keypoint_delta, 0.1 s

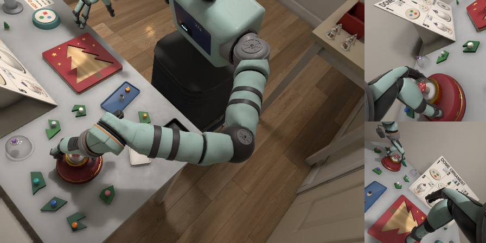R -139 527 612, 0 100 0, -76 0 -65, 81, tips 13 -10 103, 18 89 104, 3 90 105. L -143 670 257, 1 100 0, 100 -1 -3, 68, tips 13 1 104, 18 -80 105, 4 -80 105. Base. Camera 725, 17 85 50, 98 -20 0

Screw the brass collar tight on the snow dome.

R500500500 L501499500499501531498500472t500500500i500500500m500500500 B500500500
